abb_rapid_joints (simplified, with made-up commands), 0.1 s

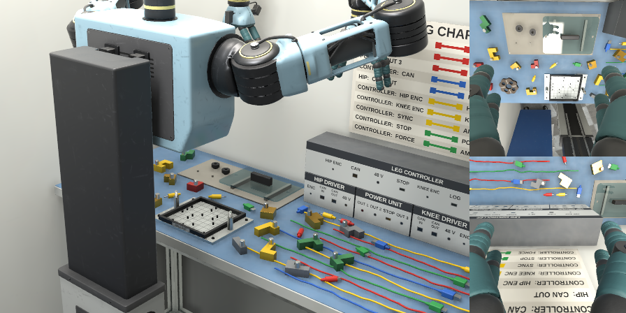R joints 111 42 -97 89 -75 97 137, 510 -197 388, 0 0 -100, 0 100 0, 112, tips 19 -66 131, 19 66 131, -19 66 131, -19 -66 131. L joints 108 38 -96 82 -77 97 -46, 532 192 383, 0 0 -100, 0 -100 0, 112, tips 19 66 131, 19 -66 131, -19 -66 131, -19 66 131. Torso joints 853. Base. Camera -854 -944 787, 72 59 -37, 64 -77 1
T_ROB_R: MoveAbsJ [110.9,41.7,-97.4,88.8,-74.6,96.9,137.0], v10, fine, tool0;
T_ROB_R: g_MoveTo 111.7;
T_ROB_R: Set_thumb [18.6,-65.8,131.2];
T_ROB_R: Set_index [18.6,65.7,131.2];
T_ROB_R: Set_middle [-18.6,65.7,131.2];
T_ROB_R: Set_ring [-18.6,-65.7,131.2];
T_ROB_L: MoveAbsJ [107.9,38.0,-95.5,82.2,-76.8,97.4,-45.6], v10, fine, tool0;
T_ROB_L: g_MoveTo 111.7;
T_ROB_L: Set_thumb [18.6,66.1,131.0];
T_ROB_L: Set_index [18.6,-66.1,131.0];
T_ROB_L: Set_middle [-18.6,-66.1,131.0];
T_ROB_L: Set_ring [-18.6,66.1,131.0];
Set_torso [852.7];
Set_base [0.0,0.0,0.0];

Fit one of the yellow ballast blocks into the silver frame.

T_ROB_R: Set_thumb [18.6,-61.8,131.2];
T_ROB_R: Set_index [18.6,61.7,131.2];
T_ROB_R: Set_middle [-18.6,61.7,131.2];
T_ROB_R: Set_ring [-18.6,-61.7,131.2];
T_ROB_L: MoveAbsJ [108.0,38.3,-95.6,82.4,-76.8,97.4,-45.2], v20, fine, tool0;
T_ROB_L: Set_thumb [18.6,62.1,131.0];
T_ROB_L: Set_index [18.6,-62.1,131.1];
T_ROB_L: Set_middle [-18.6,-62.1,131.1];
T_ROB_L: Set_ring [-18.6,62.1,131.0];
Set_base [-0.1,0.0,0.0];
